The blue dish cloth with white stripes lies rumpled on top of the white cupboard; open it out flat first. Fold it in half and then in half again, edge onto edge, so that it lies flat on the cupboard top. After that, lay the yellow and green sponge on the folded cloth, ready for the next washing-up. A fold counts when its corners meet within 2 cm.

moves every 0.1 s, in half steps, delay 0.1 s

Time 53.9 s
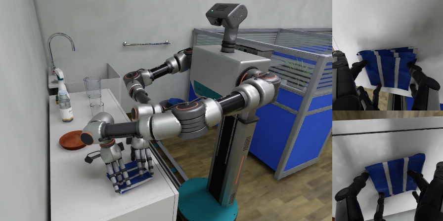C527 R476661431493598479547485413091t500445645i523603629m500554647r477603629e461601527 L458660413521598493458515590091t500556645i523402633m500447647r477398629e523582394

L499506498
Lt500500499
R500506500499500498500t500498500 L498506497
L495504496
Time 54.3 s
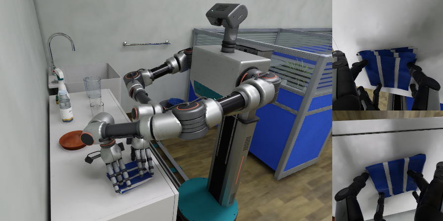C527 R476661431493598480547485413090t500445645i523603629m500554647r477603629e461601526 L458660413521598494458515590091t500556645i523402633m500447647r477398629e523582394

L491504494
L490504492
L490504492
Rt500497500 L490504495t500500501
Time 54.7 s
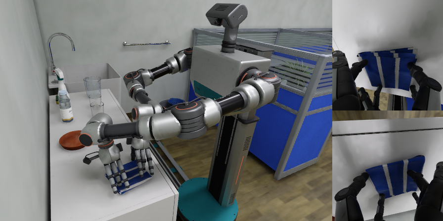C527 R476661431493598480547485413091t500445645i523603629m500554647r477603629e461601526 L457660412521598494458515590092t500556644i523402633m500447647r477398629e522582395

L489504493
R500506500 L490504492t500500501
L491504494
Rt500497500 L492504495
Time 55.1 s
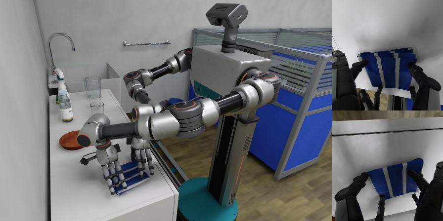C527 R476661431493598480547485413091t500445645i523603629m500554647r477603629e461601526 L455660411521598494458515590092t500556645i523402633m500447647r477398629e521583397

hold
Lt500499501
hold
Rt500497500
R498502501 Lt500499500
R494482506
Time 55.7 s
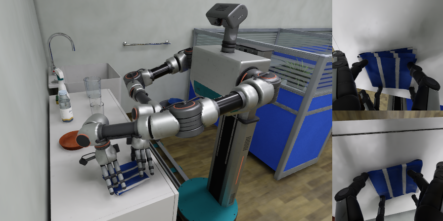C527 R476661431493598480547485413091t500444645i523603629m500554647r477603629e461601526 L454660411521598494458515590092t500556645i523402633m500447647r477398629e521583398

R490460514
R479464527506502501500t500501500 Lt500499500
R469478541513502506500
R456488554517504508500e483470522
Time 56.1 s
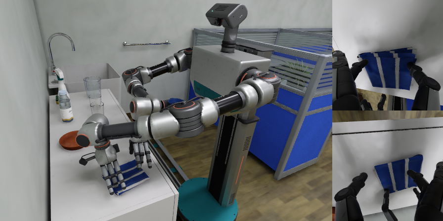C527 R473654436492598482546488412093t500443645i523603629m500554647r477603629e458598529 L454660411521598494458515590091t500556645i523402633m500447647r477398629e521583398

R450494563520504509500e482470528
R454498558518502510500t500501500
R462504548516502506500
R469516534509502504500 Lt500499500
